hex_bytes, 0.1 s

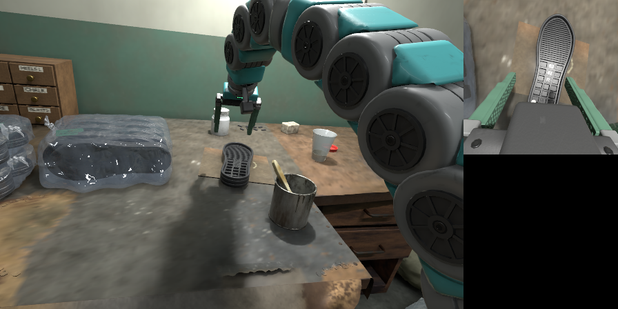R 28 231 688, -4 88 47, 100 0 7, 80. Camera 368, 4 41 91, 99 -11 0

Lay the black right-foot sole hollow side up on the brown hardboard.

done
